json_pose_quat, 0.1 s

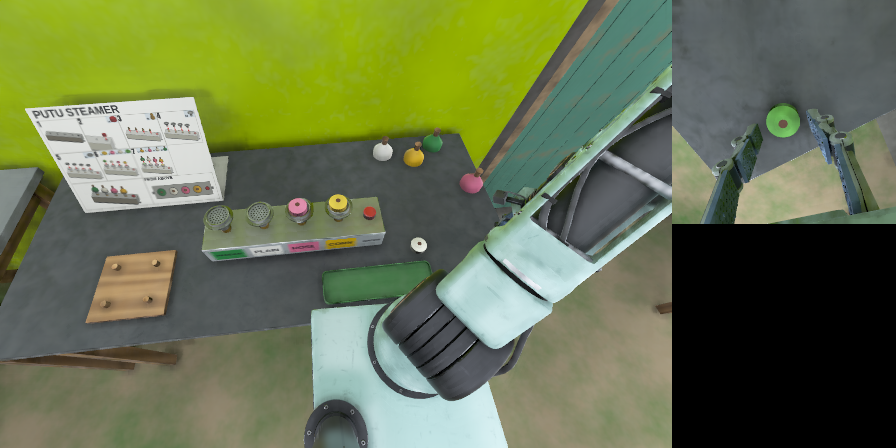R 285 -343 847, 0 0 -100, 97 -23 0, 61. Base. Head -4 60. Camera -14 130 1530, 50 -4 -87, -8 -100 0
{"arm": {"position": [0.285, -0.343, 0.847], "rotation": [0.001, -0.783, -0.622, 0.000], "gripper": 0.061}, "base": [0.000, 0.000, 0.000], "head": [-0.078, 1.050]}

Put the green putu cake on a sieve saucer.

{"arm": {"position": [0.285, -0.343, 0.832], "rotation": [-0.001, -0.783, -0.622, 0.000]}}
